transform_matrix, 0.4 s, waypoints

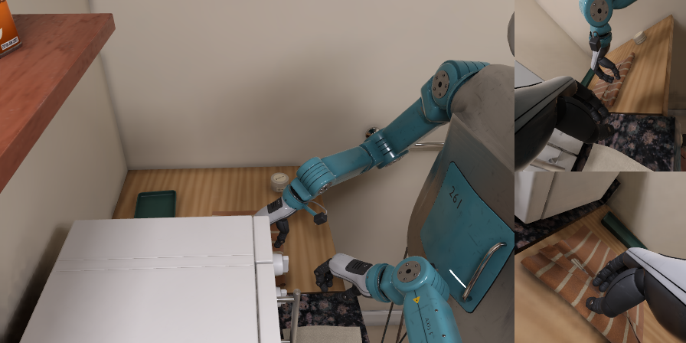R 420 -240 936, -2 1 -100, 100 -8 -2, 21, tips 15 28 124, 21 65 125, 4 65 125. L 316 -39 1000, 16 -19 -97, -63 73 -25, 18, tips 15 -31 125, 21 -63 126, 4 -63 125. Base. Camera 542 472 1704, -10 -79 -60, -99 13 0
right matrix: 0.081 0.997 -0.016 0.420 0.997 -0.081 0.006 -0.240 0.004 -0.016 -1.000 0.936; gripper: 0.021; thumb: 0.015 0.028 0.124; index: 0.021 0.065 0.125; middle: 0.004 0.065 0.125
left matrix: -0.760 -0.630 0.160 0.316 -0.650 0.734 -0.194 -0.039 0.005 -0.251 -0.968 1.000; gripper: 0.018; thumb: 0.015 -0.031 0.125; index: 0.021 -0.063 0.126; middle: 0.004 -0.063 0.125
base: 0.000 0.000 0.000

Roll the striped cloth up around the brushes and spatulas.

right matrix: 0.079 0.997 -0.013 0.420 0.997 -0.079 0.006 -0.240 0.005 -0.013 -1.000 0.933; thumb: 0.015 0.029 0.124; index: 0.021 0.065 0.126; middle: 0.005 0.065 0.126
left matrix: -0.759 -0.632 0.158 0.317 -0.651 0.734 -0.195 -0.038 0.007 -0.251 -0.968 1.001; thumb: 0.015 -0.030 0.125; middle: 0.004 -0.064 0.125
